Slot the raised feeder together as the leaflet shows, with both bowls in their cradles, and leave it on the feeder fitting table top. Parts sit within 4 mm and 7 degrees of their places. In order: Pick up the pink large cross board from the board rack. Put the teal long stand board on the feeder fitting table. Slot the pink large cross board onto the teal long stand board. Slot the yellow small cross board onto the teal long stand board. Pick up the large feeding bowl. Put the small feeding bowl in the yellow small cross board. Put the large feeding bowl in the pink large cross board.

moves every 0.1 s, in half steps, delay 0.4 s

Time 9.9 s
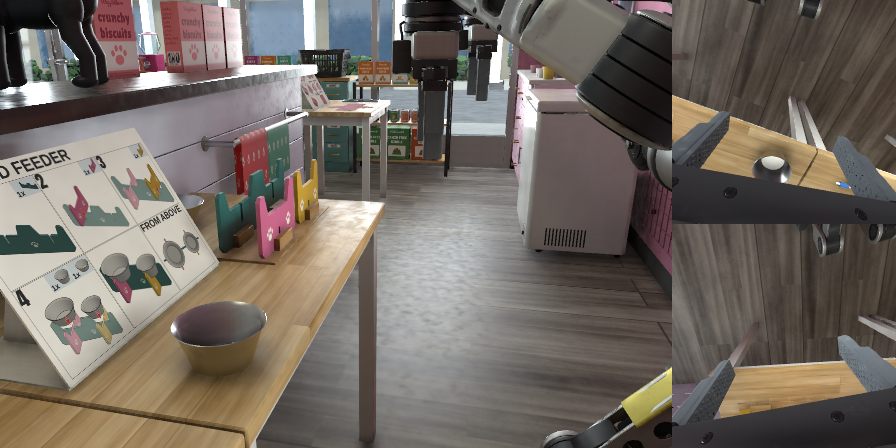C518 R567529524500600500491500400110e633500540 L526533416500600500491500400110e559510360

hold
B501500497
B505500489
B509500478
B514500466
R502500501 L499500502 B518499456
B522499448
R501502503 B525499440
B527498434
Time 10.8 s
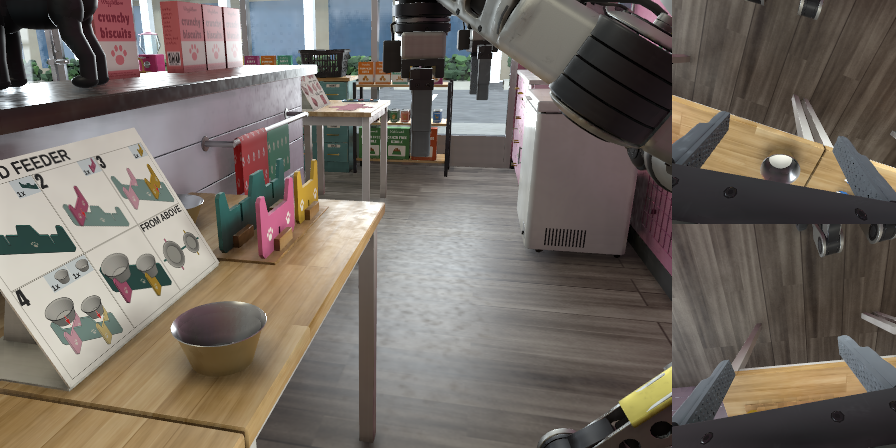C518 R569529528500600500486500401110e635500540 L523533422500600500486500401110e555510363

L501500503 B529498429
B531498425
B532498423
B531497424
B530498426
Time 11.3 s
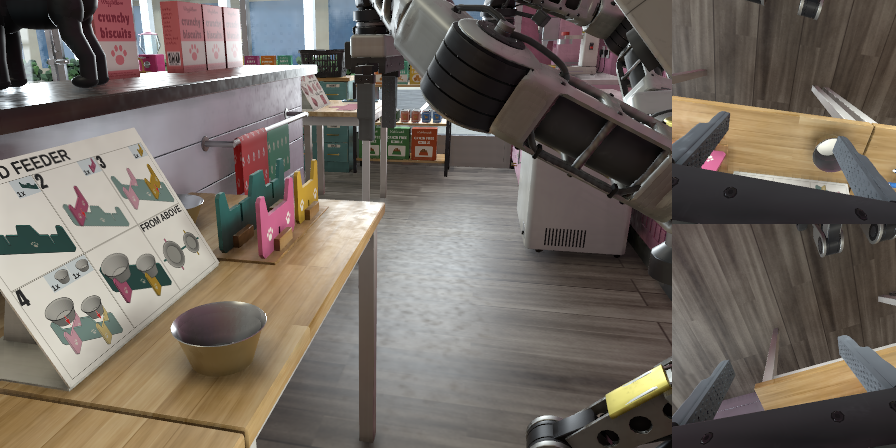C518 R582529545500600500464500407110e647500542 L513533451500600500464500407110e532510386

B529498429
B528498433
B525498439
B521499447
B518500457
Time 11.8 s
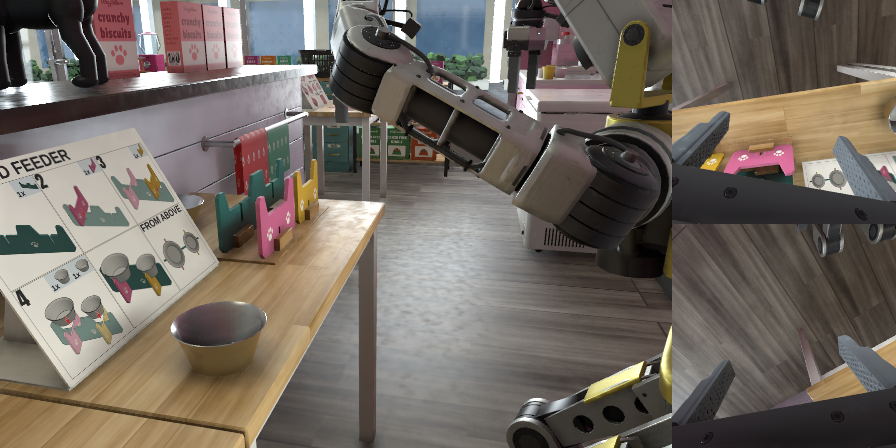C518 R603529561500600500439500421110e665500539 L510533492500600500439500421110e509510423

L499500497 B514500467
B509500477
R498498499 B505500488
L499498497 B503500499
B506500512
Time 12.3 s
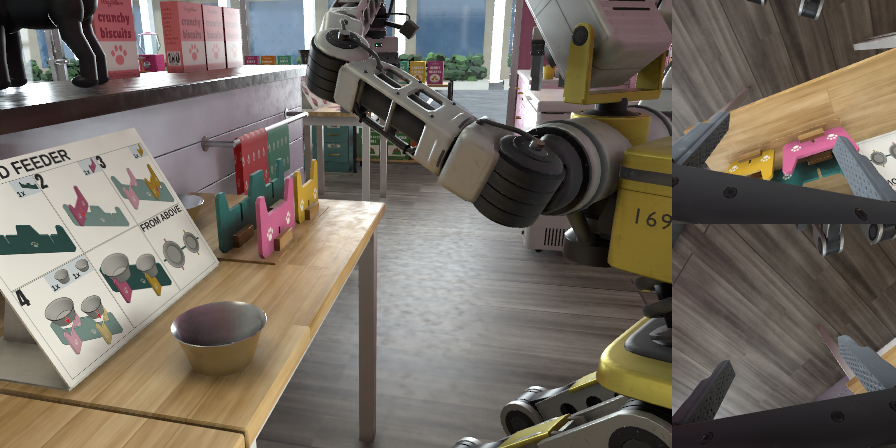C518 R620529569500600500424500435110e677500534 L515533520500600500424500435110e500510456

B513500526
R497502503 L497502501 B520500538
B526501548
R497500501 L498502499 B530502558
B534502566
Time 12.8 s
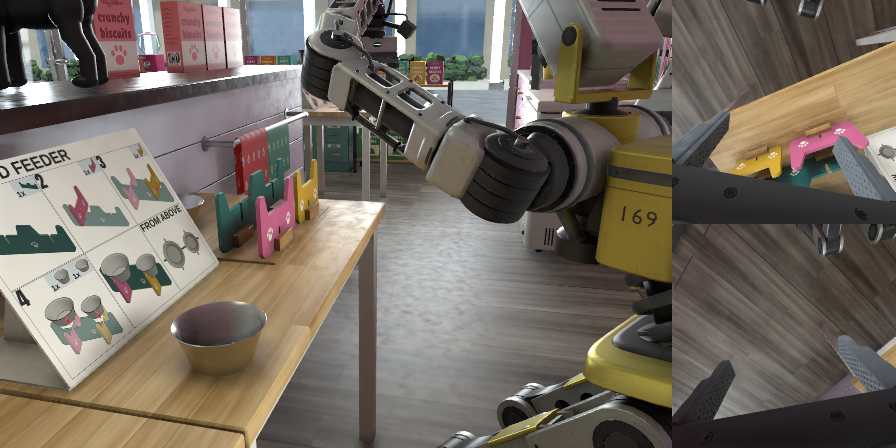C518 R618529571500600500423500436110e677500535 L513533523500600500423500436110e497510461

L498500499 B536502570
L498500499 B538503573
B538503573
B537502571
B534502567
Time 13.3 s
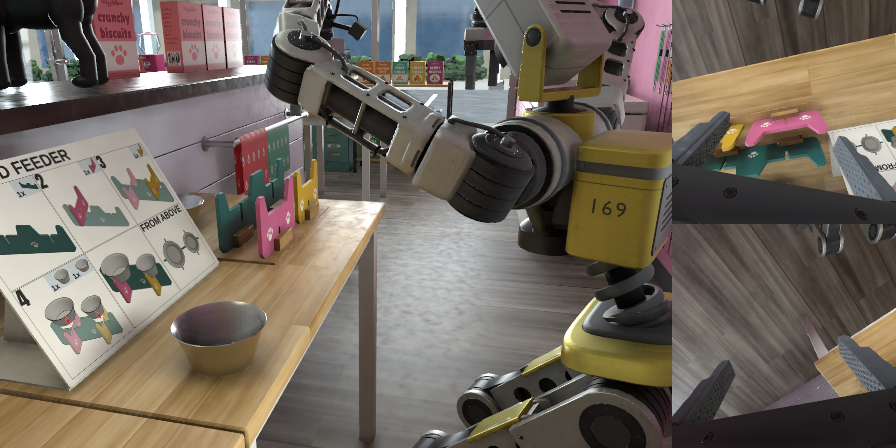C518 R579529584500600500439500421110e647499558 L487533514500600500439500421110e486510450

B530502560
B526502551
L502498501 B521501540
B515500528
B508500516
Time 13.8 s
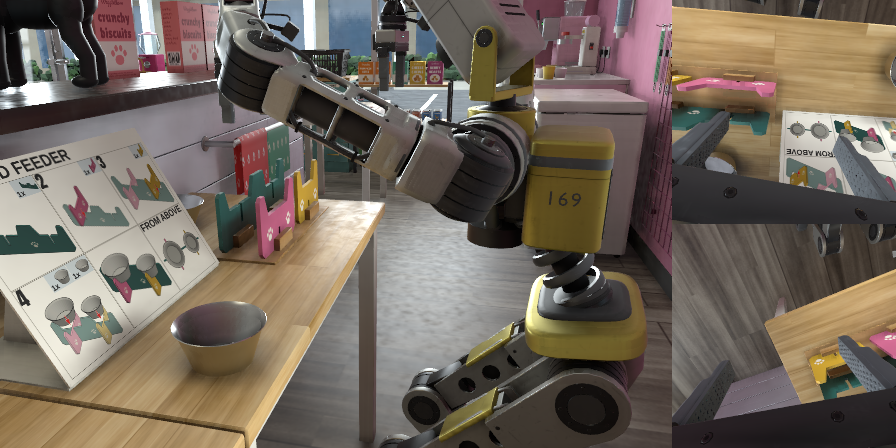C518 R528529586500600500462500407110e599499581 L458533494500600500463500407110e474511433

R504500500 L503500503
hold
L502500501
hold
hold
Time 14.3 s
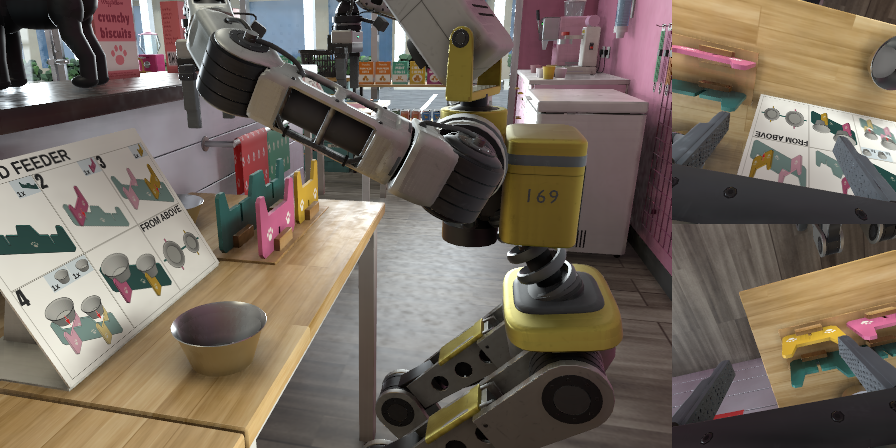C518 R506529583500600500473500404110e574499587 L447533483500600500474500404110e470510423

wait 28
R501500503500502500500
R504500506497504501500
R508500510494508504500
R510500516493512506500e518510504
R513502519491514505500
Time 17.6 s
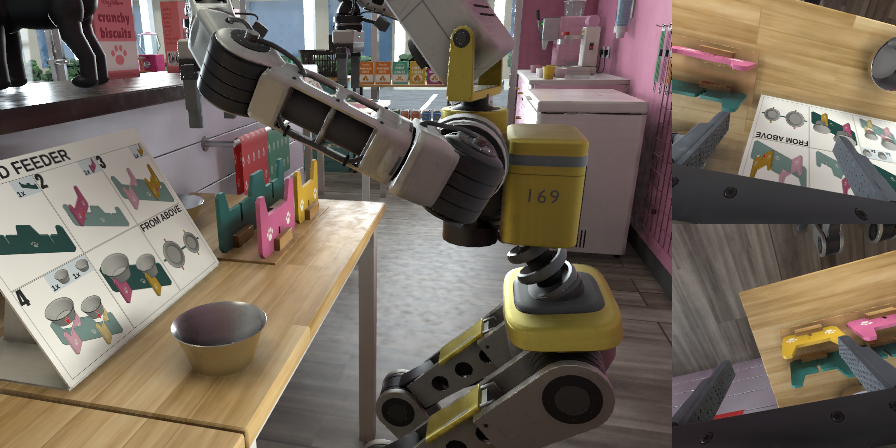C518 R507529583500600500473500404110e574500587 L448533484500600500473500404110e470510423

R516502523489516506500e522514506
R518506528486518507500
R520508529485522508500e527524508
R521510530483524508500
R521512530479524508500e528532511
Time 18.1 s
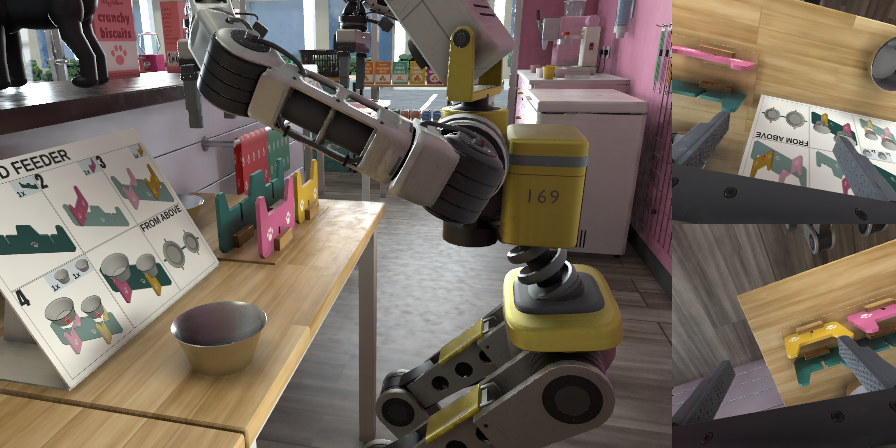C518 R509529586497600495465494407110e577502588 L448533484500600500473500404110e470511423

R519518531476524509500e528534511
R517522530474524508500e525542512
R513528528472524507500e520548514
R508532526470524508500
R503534521468522507500e508554515
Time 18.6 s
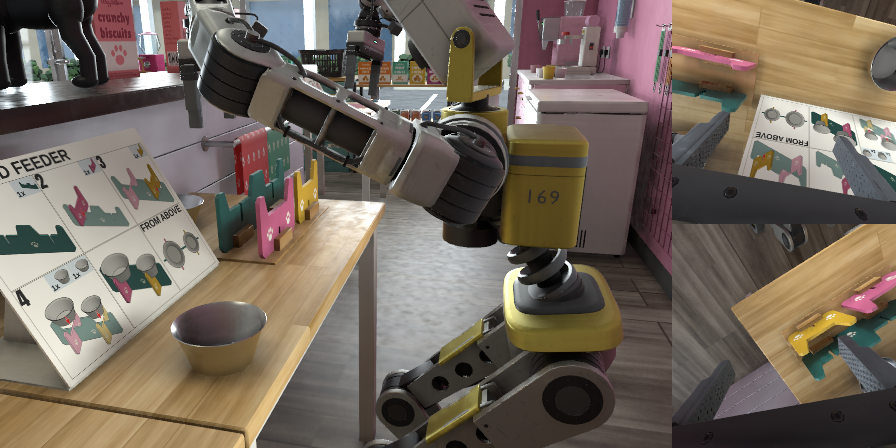C518 R515531595486597480448476418110e585510591 L448533484500600500473500404110e470510423

R496536518465520504500
R488536512465518504500e495552515
R480538506466514502500e486556516
R470538499467510500500e477552516
R461536493466508497500e469550514
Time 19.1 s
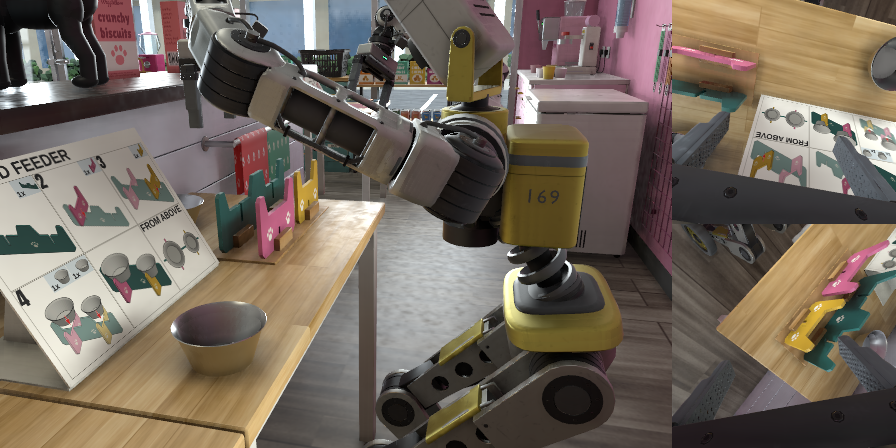C518 R517539602472586458434451443110e590524595 L448533484500600500474500404110e470511423

R454528485468506498500
R449526481471502495500e455542512
R443518476475500493500e447532511 Le501496498
R439512470477498492500
R430502461479498488500e433510506 Le501500503
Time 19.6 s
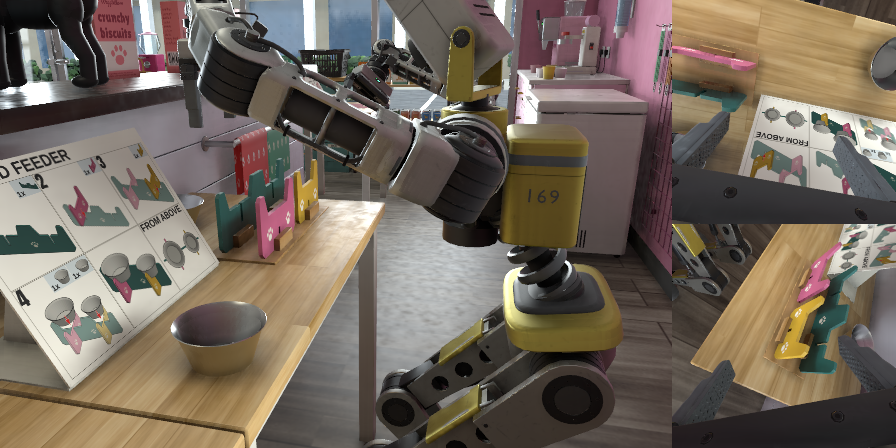C518 R511549603464568436429436471110e585538599 L448533484500600500473500404110e470510423

R433498460484496486500e436496505
R440490463488496488500e440488501 Le500498500
R441486461492496488500e442482497 Le500502500
R443480462496498485500e443474495 Le500504500
R449478463499500482500e444466492
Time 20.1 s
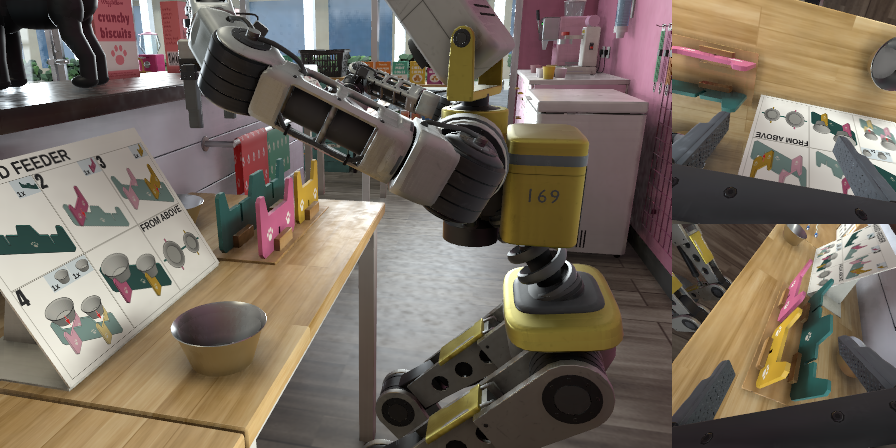C518 R495554595469554421424436486110e570546602 L448533484500600500473500404110e470510423

R452480467503502479500e450462488
R456482471504506478500e453460487
R460486477503510475500e458460485
R463488485504514473500e464462483
R467490489505518474500
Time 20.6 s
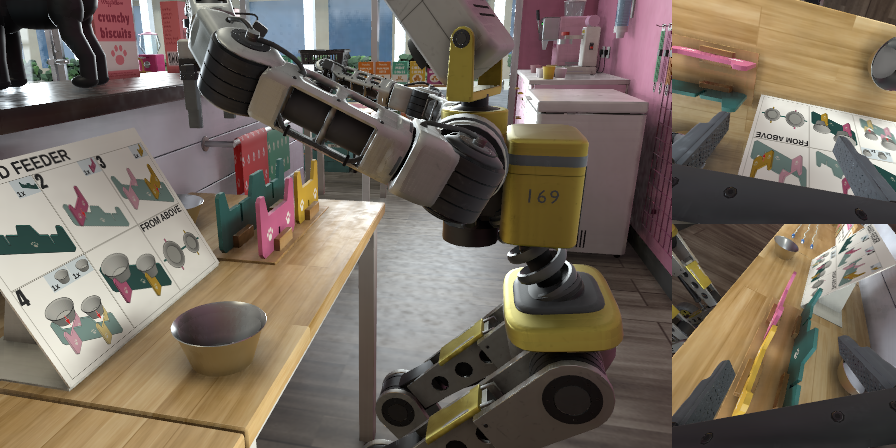C518 R479549585479552417416447488110e553540601 L448533484500600500473500404110e470510423

R472494494505520474500e473468483
R475496497504520473500e474464479
R478492501505520476500
R480494504506520478500e483474485
R482496505506520483500
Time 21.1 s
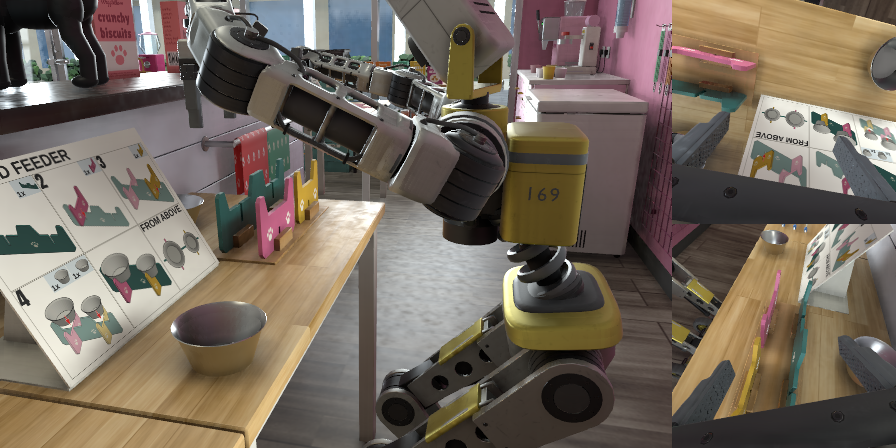C518 R468545579484560421405470496110e542530596 L448533484500600500473500404110e470510423

R485494504505518485500e489478486
R489496506504514486500
R490494507504512491500
R494496504503510493500e496486494
R497496503502506496500
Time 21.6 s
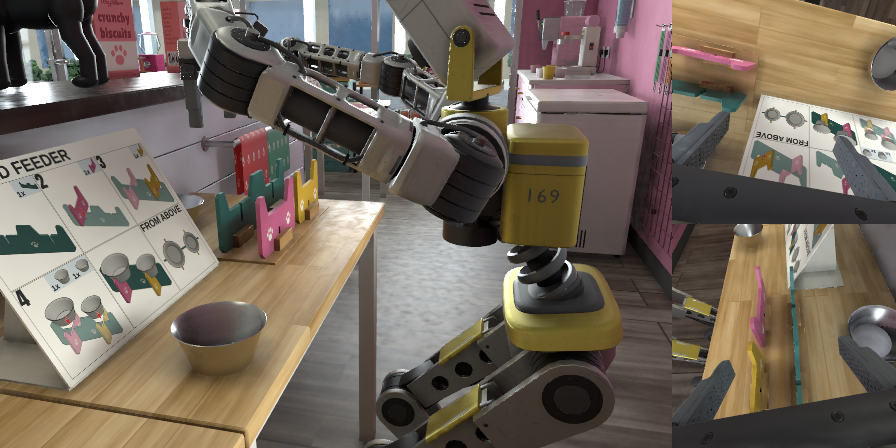C518 R462544579484567427401491514110e536522592 L448533484500600500473500404110e470510423

R497498501501502498500
R499500502
hold
hold
hold
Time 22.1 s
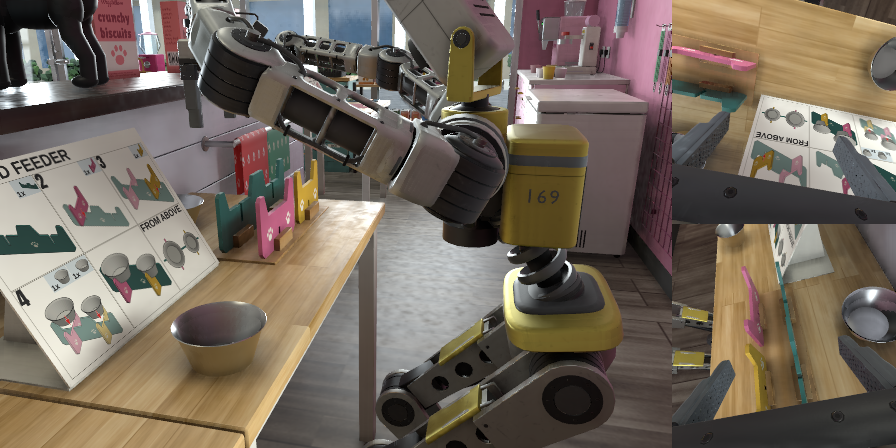C518 R460543581482570431403500524110e534518589 L448533484500600500473500404110e470510423

L502506505500494500500
L506512511500488500495e501494503
L509518518500480500500e505488503
L511522523500474500495e509486504
L512526526500472500500e508486506
L511524525500472500495e507486508
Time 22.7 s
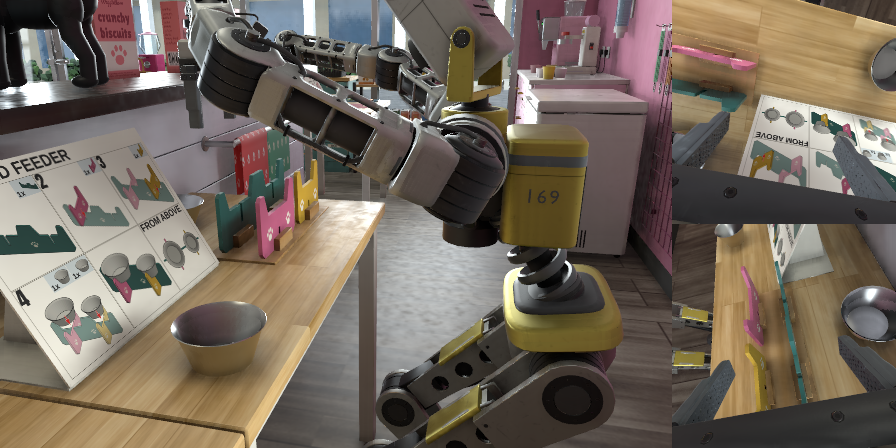C518 R459542581483571431403500525110e533518589 L448534484500600500475500403110e470510423

L511524523500470500500
L511526523500470500495
L511526523502470501500
L511524523502470501495
L511524523500470500500
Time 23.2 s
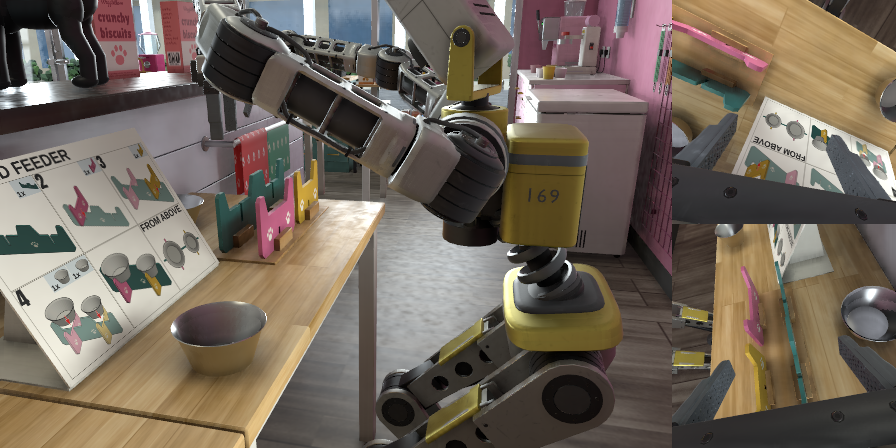C518 R459542581483571431403500525110e533517589 L451540490500600500499500400095e472507425

L512526526500468500495
L512526526500468500500
L513524524500470500495e506498516
L511524523500470500500
L511524523502468501495
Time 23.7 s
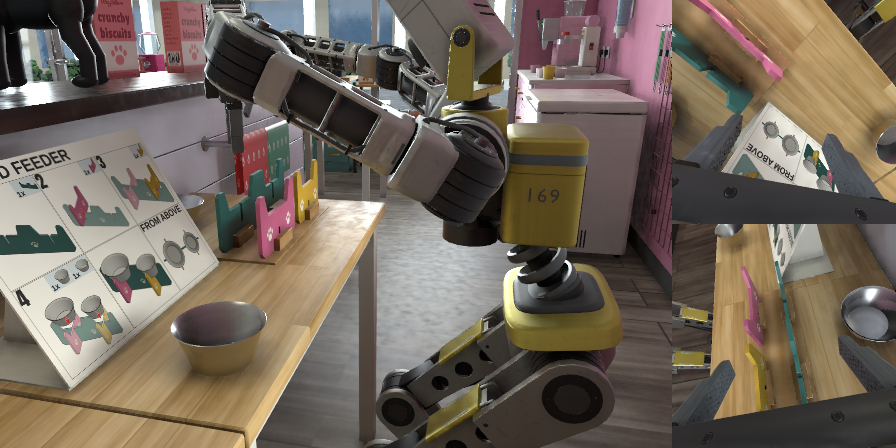C518 R459543581483571431403500525110e533518589 L454547497500600500528500404085e472508428

L511526523503468499500
L511526523501468498495
L510526522500468500500
L509526524500470500495
L511526525500470500500
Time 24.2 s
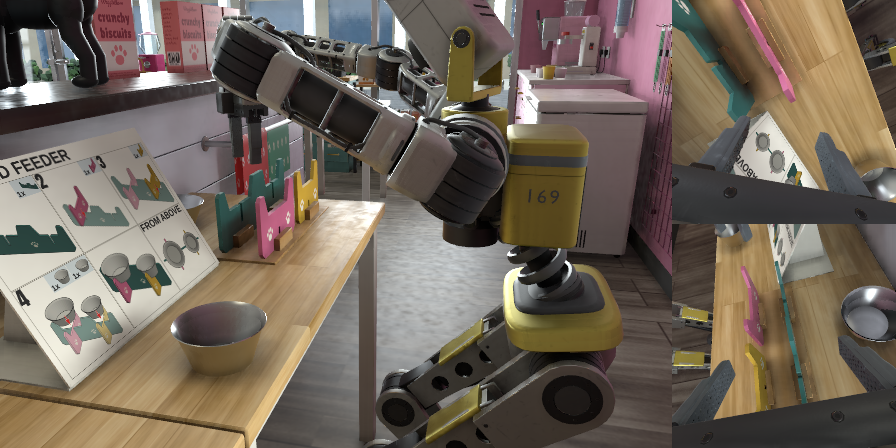C518 R459543581483571431403500525110e533518589 L457554503499600500556500417070e472508433

L513526524500470500495
L513526524500470500500
L513524524500470500495
L511524523500472500500
L511524523500472500495
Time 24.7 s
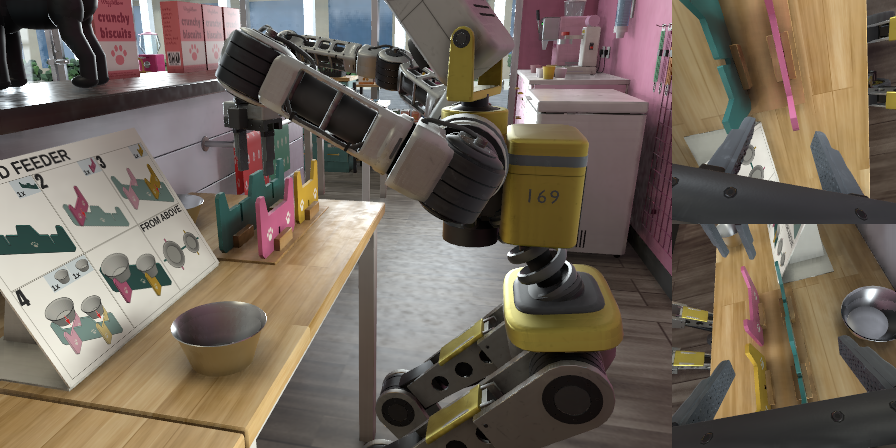C518 R459543581483571431403500525110e533518589 L460561510500600500578500438060e473510439

L510522520502474501500
L509518519502480501495
L505514513500484500500
L504510511500490500500
L502506505500496500500
